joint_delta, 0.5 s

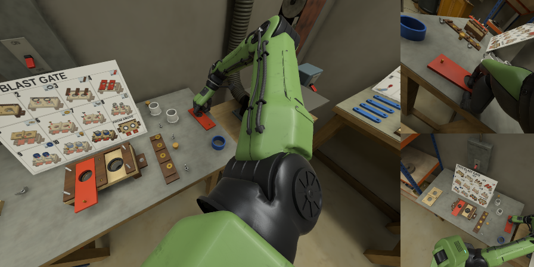R joints -52 119 72 64 56, 434 -452 -3, 1 5 -100, 23 97 5, 8, tips 18 30 106, 18 64 108, 7 43 74, -10 41 66. Torso joints 599. Base. Head -49 52. Camera 100 -57 487, 41 -47 -78, -75 -66 0

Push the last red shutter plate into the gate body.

R500501498501500494t500504501i501495500m500500500r500500500 T497
